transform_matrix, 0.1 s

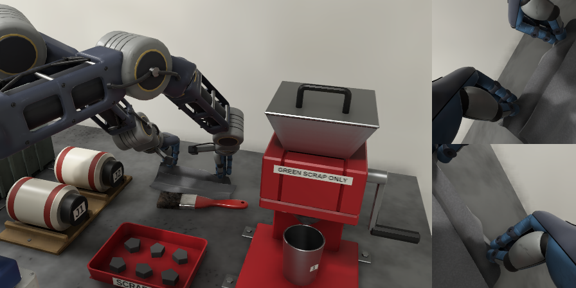R 868 -327 24, 4 0 -100, 94 34 3, 0, tips 14 27 104, 18 38 104, 3 38 106, -11 38 103. L 830 -200 53, 28 5 -96, -94 20 -27, 0, tips 12 -32 105, 18 -42 105, 3 -41 107, -10 -38 103. Camera -31 -596 580, 85 27 -45, 30 -95 1
right matrix: -0.336 0.941 0.036 0.868 0.942 0.337 0.000 -0.327 -0.012 0.034 -0.999 0.024; gripper: 0.000; thumb: 0.014 0.027 0.104; index: 0.018 0.038 0.104; middle: 0.003 0.038 0.106; ring: -0.011 0.038 0.103
left matrix: -0.179 -0.943 0.281 0.830 -0.978 0.201 0.050 -0.200 -0.104 -0.266 -0.958 0.053; gripper: 0.000; thumb: 0.012 -0.032 0.105; index: 0.018 -0.042 0.105; middle: 0.003 -0.041 0.107; ring: -0.010 -0.038 0.103

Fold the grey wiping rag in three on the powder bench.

right matrix: -0.336 0.940 0.061 0.868 0.942 0.337 0.004 -0.330 -0.017 0.059 -0.998 0.029; thumb: 0.014 0.041 0.100; index: 0.017 0.031 0.100; middle: 0.004 0.033 0.103
left thumb: 0.014 -0.047 0.100; index: 0.017 -0.033 0.102; middle: 0.004 -0.034 0.103
